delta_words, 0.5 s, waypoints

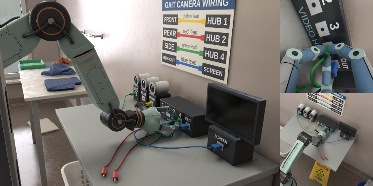R 128 386 904, 84 25 47, 51 -63 -58, 9, tips 0 -11 145, 11 4 145, -12 7 146. Base. Camera 427, 0 29 96, 100 0 0

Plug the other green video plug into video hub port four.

R left 1 open 19t500490502i507506501m491504501 B500500500
